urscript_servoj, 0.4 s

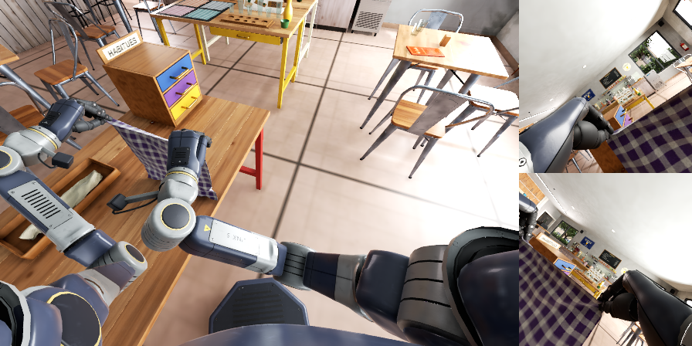R joints -50 34 -21 96 -65 -86 53, 458 130 303, 73 -4 -69, 68 -4 73, 0, tips 15 47 125, 24 53 127, 2 48 126, -12 45 120, -27 49 109. L joints 37 37 7 88 65 -73 -51, 589 387 303, 68 -24 -69, -65 23 -72, 0, tips 10 -47 123, 21 -49 125, 3 -53 127, -11 -44 120, -28 -49 109. Torso joints 590. Base. Head -6 54. Camera 105 -5 661, 58 -6 -81, -10 -100 0
servoj([-0.8777, 0.5847, -0.3749, 1.6706, -1.1294, -1.5006, 0.9207]) # right
rq_move(255) # right
set_thumb([0.015, 0.047, 0.125]) # right
set_index([0.024, 0.053, 0.127]) # right
set_middle([0.002, 0.048, 0.126]) # right
set_ring([-0.012, 0.045, 0.120]) # right
set_little([-0.027, 0.049, 0.109]) # right
servoj([0.6469, 0.6410, 0.1154, 1.5401, 1.1279, -1.2787, -0.8892]) # left
rq_move(255) # left
set_thumb([0.010, -0.047, 0.123]) # left
set_index([0.021, -0.049, 0.125]) # left
set_middle([0.003, -0.053, 0.127]) # left
set_ring([-0.011, -0.044, 0.120]) # left
set_little([-0.028, -0.049, 0.109]) # left
set_torso([0.590])
set_base([0.000, 0.000, 0.0000])
set_head([-0.0979, 0.9493])

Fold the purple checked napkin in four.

servoj([-0.8081, 0.5699, -0.3390, 1.6732, -1.0680, -1.4237, 0.8971]) # right
set_thumb([0.019, 0.076, 0.110]) # right
set_index([0.019, 0.032, 0.117]) # right
set_middle([0.004, 0.038, 0.121]) # right
servoj([0.5870, 0.6674, 0.0862, 1.4816, 1.0712, -1.1990, -0.8778]) # left
rq_move(254) # left
set_thumb([0.019, -0.073, 0.110]) # left
set_index([0.019, -0.034, 0.119]) # left
set_middle([0.005, -0.041, 0.121]) # left
set_base([0.000, 0.000, -0.0006])
